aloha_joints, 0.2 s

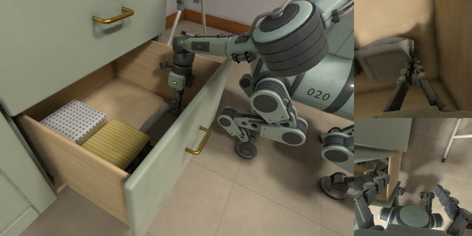R joints 74 7 -80 79 -107 95 -110, 551 73 345, 0 0 -100, 0 -100 0, 116. L joints 30 44 -65 85 50 -68 -141, 467 258 49, 0 1 -100, -3 -100 -1, 5. Torso joints 38. Camera 236 795 545, 28 -67 -68, -88 -47 10
[0.532, 0.764, -1.141, 1.486, 0.865, -1.180, -2.464, 0.04, 1.290, 0.124, -1.388, 1.378, -1.873, 1.657, -1.925, 1.00, 0.038]

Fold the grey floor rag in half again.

[0.531, 0.817, -1.105, 1.546, 0.953, -1.175, -2.500, 0.03, 1.289, 0.123, -1.388, 1.378, -1.874, 1.657, -1.925, 1.00, 0.038]
